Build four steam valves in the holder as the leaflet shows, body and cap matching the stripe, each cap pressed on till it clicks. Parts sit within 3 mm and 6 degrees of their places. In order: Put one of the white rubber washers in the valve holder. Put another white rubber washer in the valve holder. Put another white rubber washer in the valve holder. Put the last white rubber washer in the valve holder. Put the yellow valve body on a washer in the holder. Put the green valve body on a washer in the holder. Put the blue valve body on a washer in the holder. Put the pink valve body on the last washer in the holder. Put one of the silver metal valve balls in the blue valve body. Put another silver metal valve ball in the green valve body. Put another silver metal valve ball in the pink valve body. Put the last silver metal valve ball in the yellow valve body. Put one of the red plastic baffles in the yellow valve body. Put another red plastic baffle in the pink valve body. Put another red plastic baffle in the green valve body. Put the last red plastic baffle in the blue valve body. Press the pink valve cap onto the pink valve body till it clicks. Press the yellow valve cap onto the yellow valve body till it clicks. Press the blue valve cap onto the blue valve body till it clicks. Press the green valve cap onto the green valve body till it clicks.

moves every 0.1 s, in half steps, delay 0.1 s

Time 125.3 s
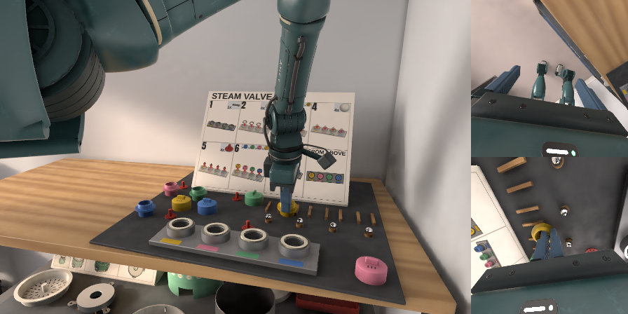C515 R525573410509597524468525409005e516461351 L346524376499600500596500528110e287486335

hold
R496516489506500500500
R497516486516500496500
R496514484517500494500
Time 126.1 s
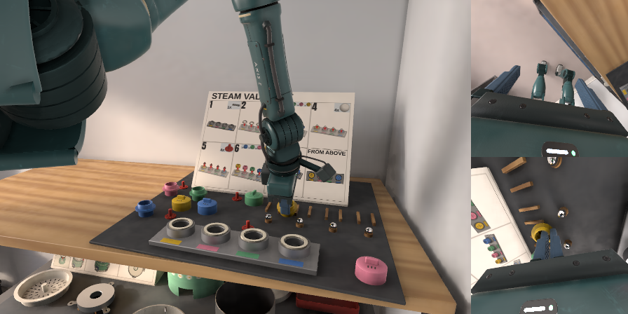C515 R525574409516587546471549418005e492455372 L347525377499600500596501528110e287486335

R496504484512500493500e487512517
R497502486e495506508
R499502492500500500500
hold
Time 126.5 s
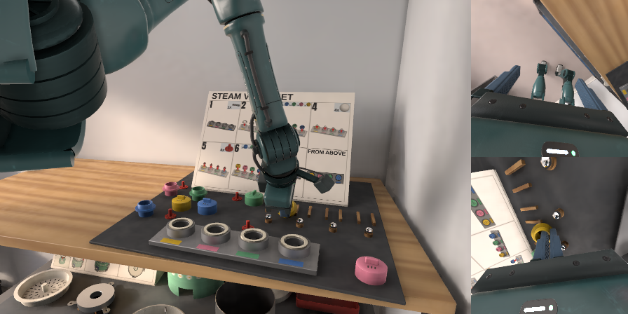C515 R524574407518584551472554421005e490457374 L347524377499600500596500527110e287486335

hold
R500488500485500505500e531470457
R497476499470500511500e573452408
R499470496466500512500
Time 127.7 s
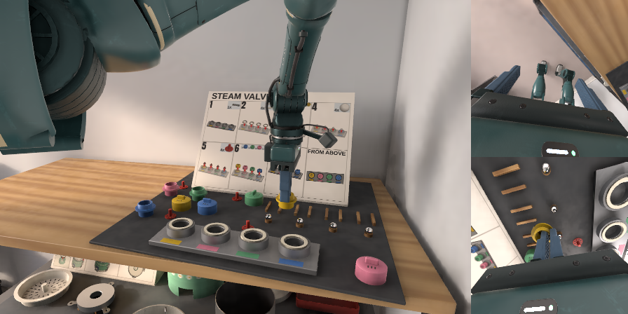C515 R523565406500600500470500405005e519462347 L347524377499600500596501528110e287486335

R438482476500478500500
R419488470500478500500
R412494468500478500500
R410498469498480501500
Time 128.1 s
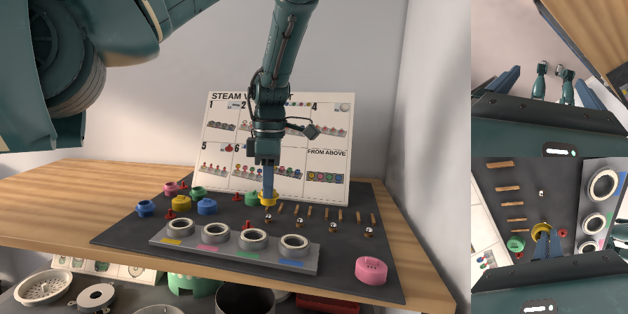C515 R509562401501600500486500401005e514454346 L347524377499600500596501527110e287486335

R409502467499480503500
R409502467501478502500
R409500467500478500500
R412500468498478501500e476488521
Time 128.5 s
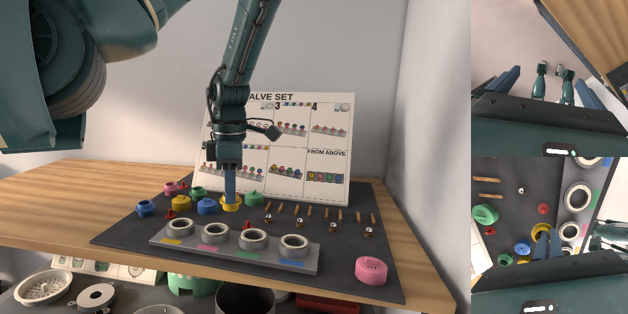C515 R489562394501600500503500400005e508449350 L347524377499600500596501527110e287486335

R414500469499478503500e493504515
R429500474499486503500e495506515
R451500482e495506515
R473500491500498500500e501506508
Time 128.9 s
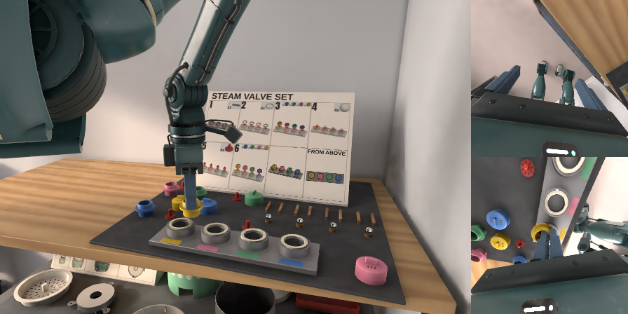C515 R472562388500600500515500401005e505449354 L347524377499600500596501527110e287486335

hold
R498500501
hold
R500500500
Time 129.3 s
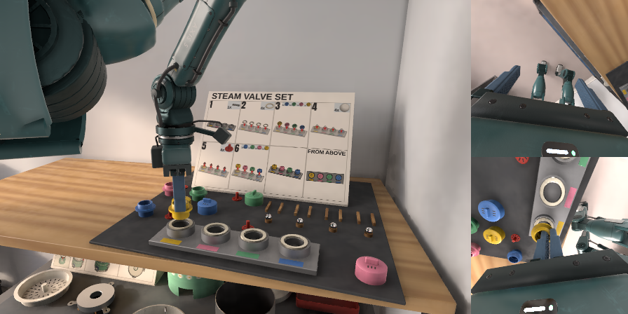C515 R470562387500600500516500401005e506449354 L347524377499600500596501527110e287486335

hold
hold
R500502500
R500510500
R498520501
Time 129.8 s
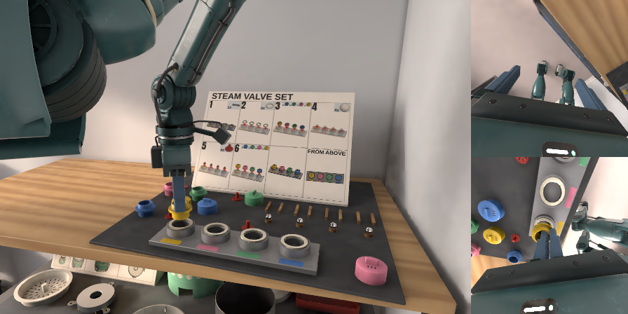C515 R470563387500600500516500401005e505450355 L347524377499600500596500527110e287486335

R498524501
R499524498
R499520498
R500516500
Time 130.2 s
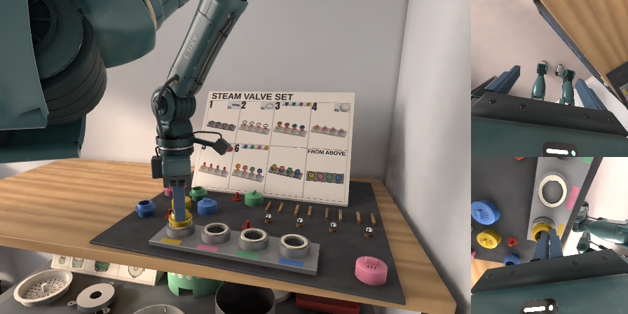C515 R470568387500600500516500401005e504452359 L347524377499600500596500528110e287486335

R500512500
R500506500500500500514
R500502500500500500510
hold
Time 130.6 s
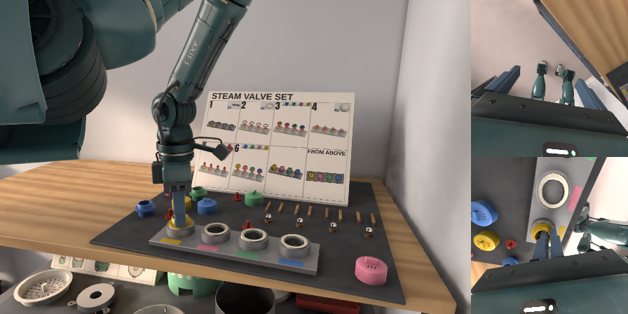C515 R470569387500600500516500401015e504453360 L347524377499600500596500527110e287486335

hold
hold
R500494500
R500486500
R500478500
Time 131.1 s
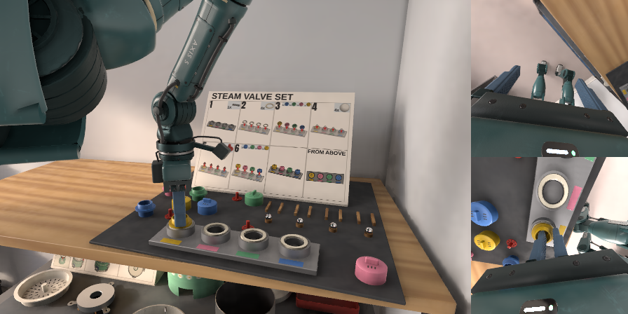C515 R470567387500600500516500401015e504452359 L347524377499600500596500527110e287486335

R499474503500500500506
R502482516
R502494535500500500509
R503500561
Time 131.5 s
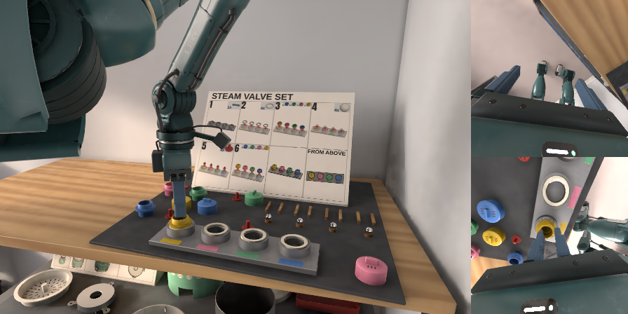C515 R470564391500600500516500401028e506452357 L347524377499600500596500527110e287486335

R505502583500502500506
R507502595e488530538
R506500600500500500506e481530543
R505500602502500499500e478532544
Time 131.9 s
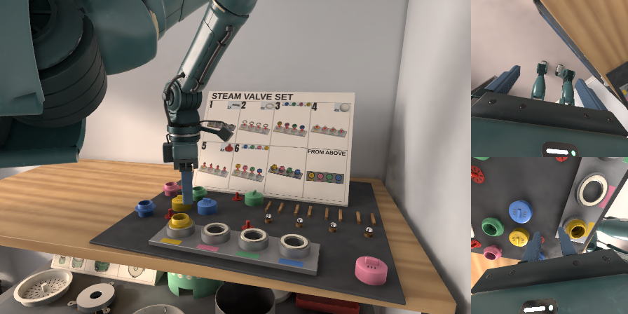C515 R471564411500600499515499401040e504459365 L347524377499600500596501528110e287486335

R507500602502502499507e474532546
R505502598
R505502592
R504506569
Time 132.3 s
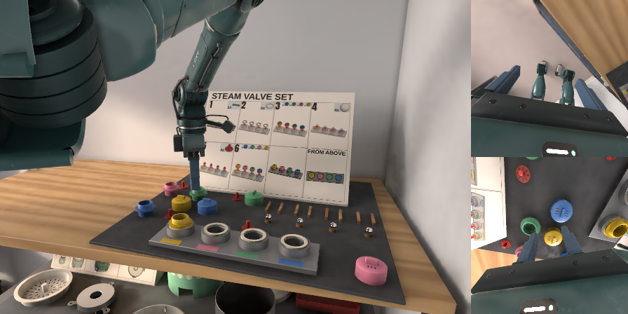C515 R473564432500600499514499401047e497467375 L347524377499600500596501527110e287486335

R503506544
R501504521
hold
R501500502
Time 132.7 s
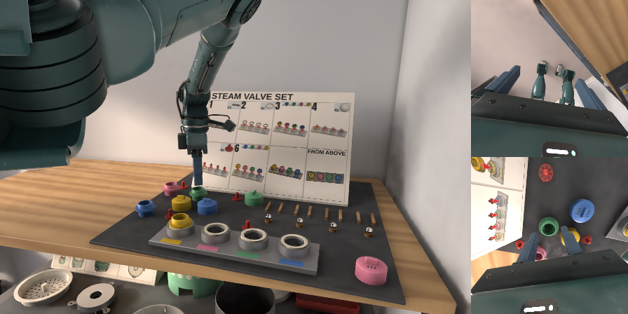C515 R473565438500600500514500401047e495470379 L347524377499600500596500527110e287486335

hold
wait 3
R500512500500500500503
R498526501
R498530501500500500495
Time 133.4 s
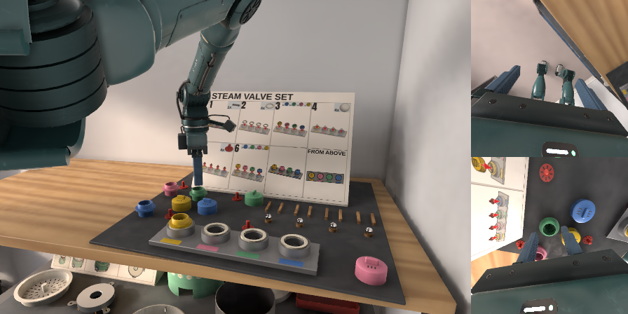C515 R473567438500600500514500401050e494471379 L347524377499600500596500527110e287486335

R498526501
R498518501
R498510501
R500504500
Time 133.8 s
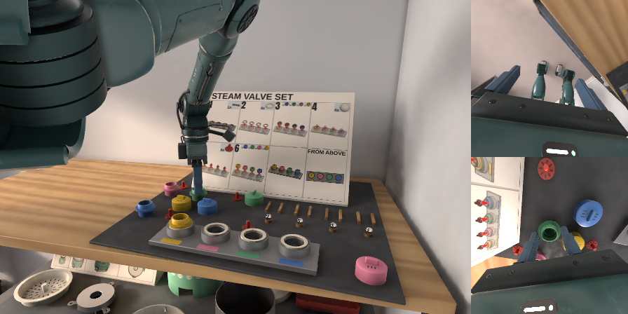C515 R473572438500600500514500401044e493473381 L347524377499600500596500527110e287486335

hold
R500500500500500500483
hold
hold
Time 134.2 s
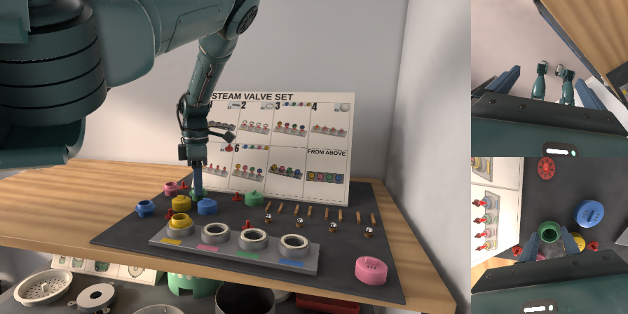C515 R473572438500600500514500401034e493473381 L347524377499600500596500527110e287486335

hold
R500498500
R501484497500500500491
R505466492
R517452470
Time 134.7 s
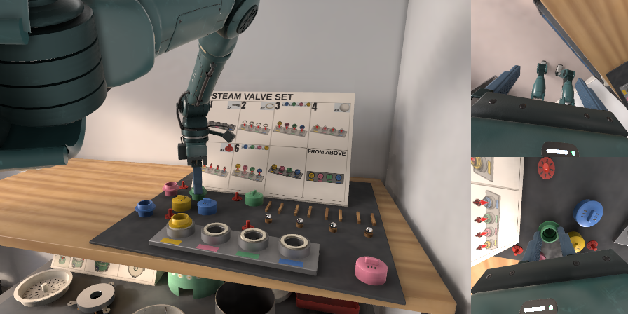C515 R473569437500600500514500401033e494471379 L347524377499600500596500527110e287486335

R532448446
R541460426
R546478415
R548490410
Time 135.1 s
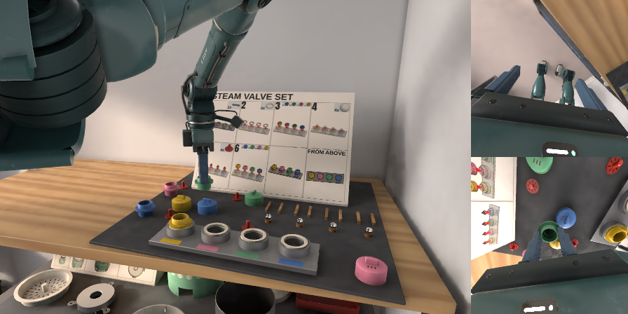C515 R480561425500600501514501401033e507463365 L347524377500600500596500527110e287486335

R550496410
R550500408e549490418
R548500408e535480419
R548500408e520468425
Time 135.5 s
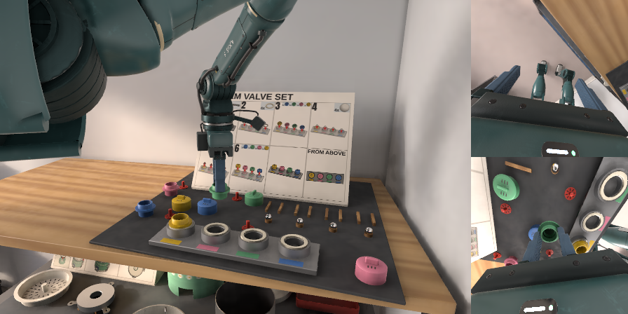C515 R490560405500600501514501401033e518461347 L347524377499600500596500527110e287486335

R550500410e508458427
R551500411498502501500e497456433
R547502417
R535506437
